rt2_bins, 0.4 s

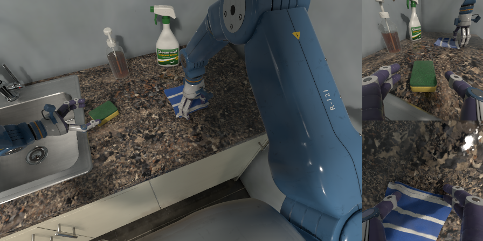R 571 -265 19, -7 -4 -100, -41 91 -1, 85, tips 0 -52 145, 12 49 147, -12 51 147. L 666 117 63, 37 -87 -33, -93 -36 -7, 90, tips 0 54 145, 12 -53 147, -12 -53 147. Camera 146 -28 631, 52 -22 -82, -38 -92 1

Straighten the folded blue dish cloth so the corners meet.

0 128 128 136 129 128 128 83 128 130 128 128 128 128 128 127 128 130 122 112 128 128 128 73 128 128 128 128 128 128 128 128 128
